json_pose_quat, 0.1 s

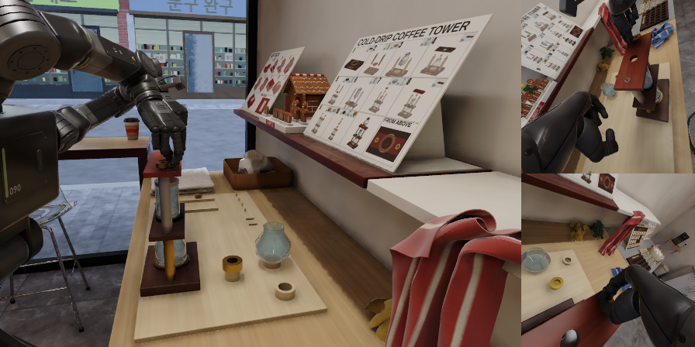R 440 -15 1090, 0 0 -100, 74 -67 0, 0, tips 18 38 121, 23 47 124, 7 53 125, -10 41 59, -21 40 54. L 364 253 1093, 0 0 -100, -82 57 0, 11, tips 17 -28 107, 17 -65 108, 7 -43 74, -10 -40 66, -22 -39 59. Base. Camera 642 -770 1281, 0 96 -27, 100 1 2
{"right": {"position": [0.440, -0.015, 1.090], "rotation": [0.001, -0.915, -0.403, 0.001], "gripper": 0.000, "thumb": [0.018, 0.038, 0.121], "index": [0.023, 0.047, 0.124], "middle": [0.007, 0.053, 0.125], "ring": [-0.010, 0.041, 0.059], "little": [-0.021, 0.040, 0.054]}, "left": {"position": [0.364, 0.253, 1.093], "rotation": [0.001, 0.462, -0.887, -0.001], "gripper": 0.011, "thumb": [0.017, -0.028, 0.107], "index": [0.017, -0.065, 0.108], "middle": [0.007, -0.043, 0.074], "ring": [-0.010, -0.040, 0.066], "little": [-0.022, -0.039, 0.059]}, "base": [0.000, 0.000, 0.000]}

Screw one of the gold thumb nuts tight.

{"right": {"position": [0.437, -0.014, 1.090], "rotation": [0.001, -0.959, -0.285, 0.001], "thumb": [0.018, 0.051, 0.117], "index": [0.020, 0.039, 0.121], "middle": [0.005, 0.040, 0.120], "ring": [-0.010, 0.041, 0.058], "little": [-0.021, 0.041, 0.053]}, "left": {"position": [0.363, 0.253, 1.093], "thumb": [0.017, -0.028, 0.106], "little": [-0.021, -0.039, 0.059]}}
